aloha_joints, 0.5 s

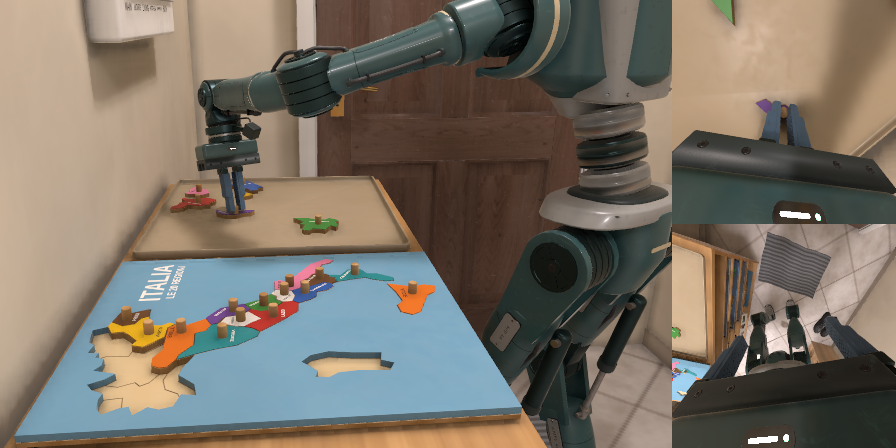R joints 95 34 -61 119 -69 115 -90, 331 -120 331, 0 0 -100, 0 -100 0, 110. L joints 51 62 -55 68 -106 97 0, 428 506 32, -24 1 -97, 3 100 0, 10. Torso joints 447. Base. Camera -607 1014 375, 77 -55 -32, -59 -81 0
[0.884, 1.078, -0.967, 1.187, -1.848, 1.685, 0.001, 0.10, 1.664, 0.599, -1.070, 2.073, -1.211, 2.006, -1.566, 1.00, 0.447, 0.000, 0.000, 0.000]

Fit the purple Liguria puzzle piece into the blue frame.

[0.899, 1.180, -0.937, 1.296, -1.799, 1.753, 0.013, 0.00, 1.664, 0.598, -1.070, 2.074, -1.210, 2.006, -1.565, 1.00, 0.447, 0.000, 0.000, 0.000]
